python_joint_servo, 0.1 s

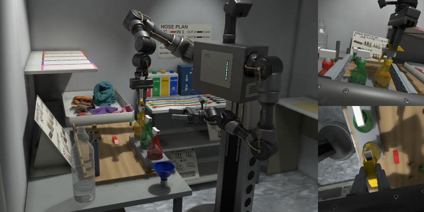R joints 123 23 -124 119 -58 17 -71, 461 -184 259, 0 0 -100, 96 -29 0, 21. L joints 1 11 -78 130 53 -16 -21, 371 -37 222, 88 -47 9, -47 -88 0, 86. Torso joints 804. Base. Camera 1287 1106 695, -56 -77 -29, -81 58 2
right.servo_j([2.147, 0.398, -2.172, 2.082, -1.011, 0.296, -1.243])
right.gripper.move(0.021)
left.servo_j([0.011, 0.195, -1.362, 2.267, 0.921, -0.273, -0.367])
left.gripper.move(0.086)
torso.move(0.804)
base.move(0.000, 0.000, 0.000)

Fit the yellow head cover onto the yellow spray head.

right.servo_j([2.138, 0.397, -2.175, 2.082, -1.009, 0.286, -1.244])
right.gripper.move(0.000)
